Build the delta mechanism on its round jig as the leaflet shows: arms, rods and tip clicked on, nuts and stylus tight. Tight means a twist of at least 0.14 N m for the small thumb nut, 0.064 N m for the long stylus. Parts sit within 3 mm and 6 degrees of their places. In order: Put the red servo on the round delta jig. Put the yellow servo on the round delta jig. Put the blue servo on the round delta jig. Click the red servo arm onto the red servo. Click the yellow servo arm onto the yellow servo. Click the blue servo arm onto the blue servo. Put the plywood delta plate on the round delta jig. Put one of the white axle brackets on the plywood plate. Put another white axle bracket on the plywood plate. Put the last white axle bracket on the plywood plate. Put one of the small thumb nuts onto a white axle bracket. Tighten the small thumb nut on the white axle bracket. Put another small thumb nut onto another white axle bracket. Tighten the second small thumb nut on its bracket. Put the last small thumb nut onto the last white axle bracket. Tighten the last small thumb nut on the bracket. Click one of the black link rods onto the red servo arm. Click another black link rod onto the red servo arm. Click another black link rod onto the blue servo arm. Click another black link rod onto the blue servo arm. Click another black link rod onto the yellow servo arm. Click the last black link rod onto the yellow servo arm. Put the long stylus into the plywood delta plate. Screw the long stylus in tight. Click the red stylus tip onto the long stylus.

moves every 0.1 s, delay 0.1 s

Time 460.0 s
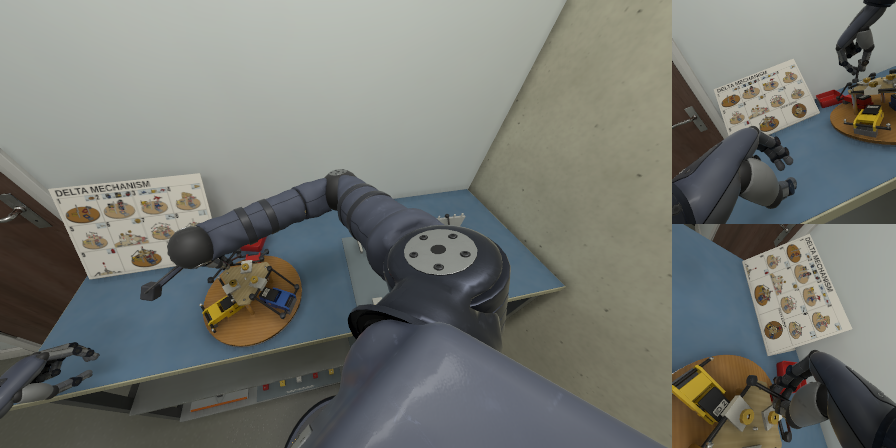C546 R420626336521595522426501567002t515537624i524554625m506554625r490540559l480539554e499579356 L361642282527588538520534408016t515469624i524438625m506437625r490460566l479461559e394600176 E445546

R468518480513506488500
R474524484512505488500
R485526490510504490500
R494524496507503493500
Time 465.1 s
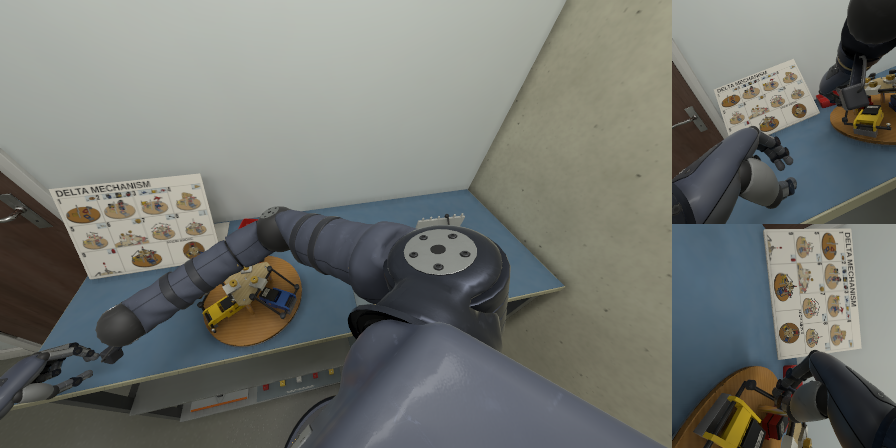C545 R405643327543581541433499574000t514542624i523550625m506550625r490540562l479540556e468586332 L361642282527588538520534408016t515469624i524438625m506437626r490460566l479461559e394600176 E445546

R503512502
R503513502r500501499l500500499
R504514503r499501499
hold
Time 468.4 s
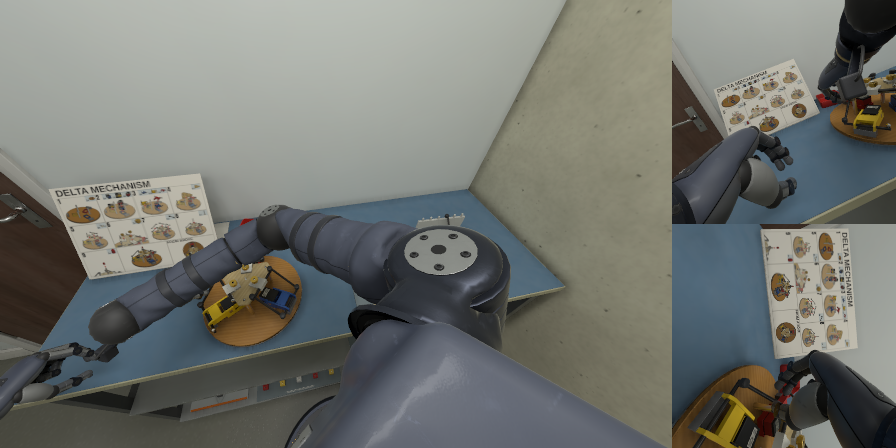C546 R406640327545580540434500575014t515532625i524561625m507561626r490540566l478539559e468585332 L361642282527588538520534408016t515469624i524438625m506437626r490460566l479461559e394600176 E445546

R504510501499501499500
R503506501
hold
hold
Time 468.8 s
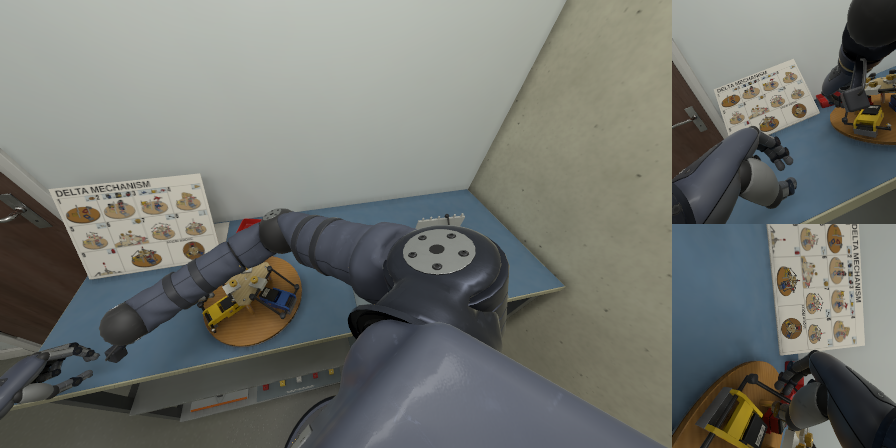C546 R408644327546580539434501575014t515532625i524561625m507561626r490540566l478539559e469588332 L361642282527588538520534408016t515469624i524438625m506437625r490460566l479461559e394600176 E445546

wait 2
Rt500505500i500496500m500495500
Rt500506500i500495500
Rt500506500m500494500
Rt500506500i499495500m500494500
Rt500506500i499500500m500499500
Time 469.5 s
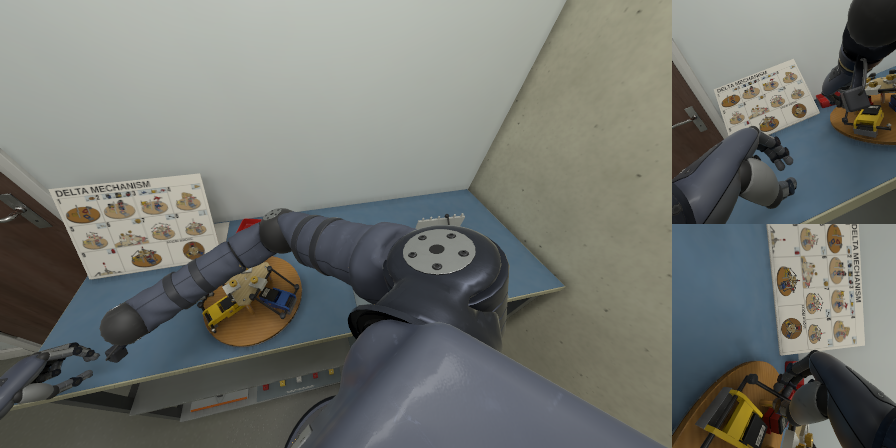C546 R408644327546580539434501575005t515537625i524557625m507557626r490540566l478539559e469588332 L361642282527588538520534408016t515469624i524438625m506437626r490460566l479461559e394600176 E445546

Rt500505498i499498499m499498498
Rt501509496i499496498m499496497r500500498l501500498
Rt501510496i499494498m499493497r500500497
R500500500m500494497l501500497
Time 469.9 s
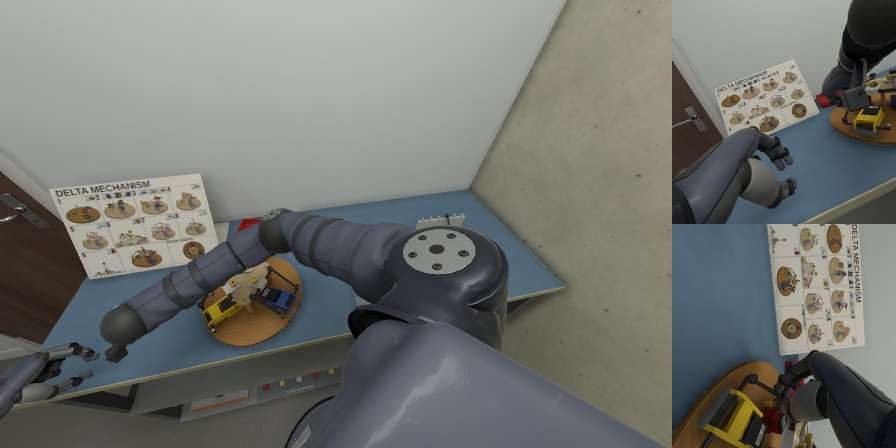C546 R408644327546580539434501575003t515539625i524557625m506557626r490540566l479539559e469588332 L361642282527588538520534408016t515469624i524438625m506437625r490460566l479461559e394600176 E445546

Ri499494498m500494497r500500497
Rr500500497l500500498
Rl500500498
Rr500500497l500500498
hold
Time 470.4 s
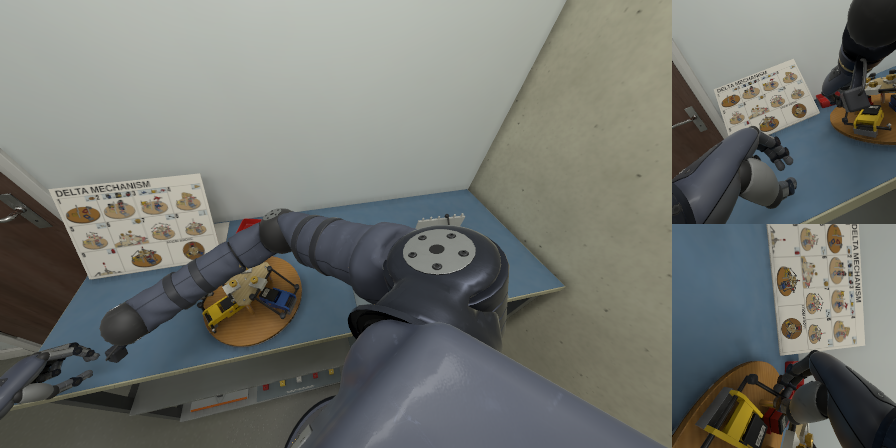C546 R408644327546580539434501575002t515539625i524556625m507556625r490540561l479540555e469588332 L361642282527588538520534408016t515469624i524438625m506437625r490460566l479461559e394600176 E445546

R500499500m499495498r500501497l500501498e498496501
R500498500
R500497500
Rr500501498l500501498
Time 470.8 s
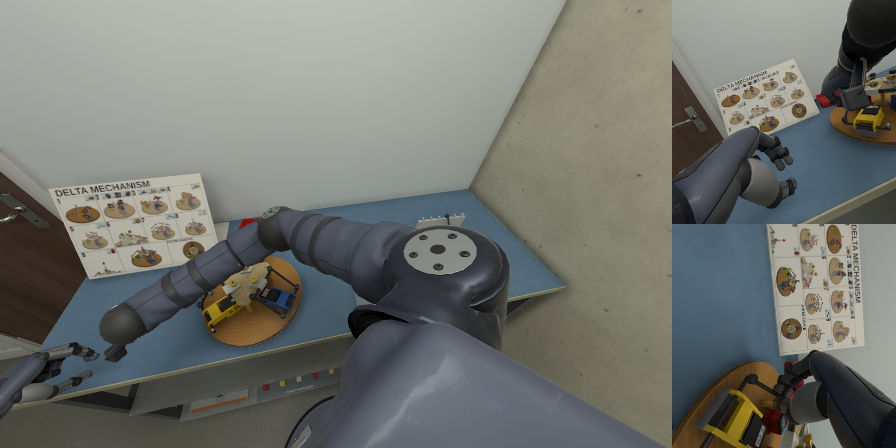C546 R408644327546580539434501575002t515539625i524556625m506556625r490541558l479540553e468586332 L361642282527588538520534408016t515469624i524438625m506437625r490460566l479461559e394600176 E445546

hold
R501499499
Rr499501499
R500499500
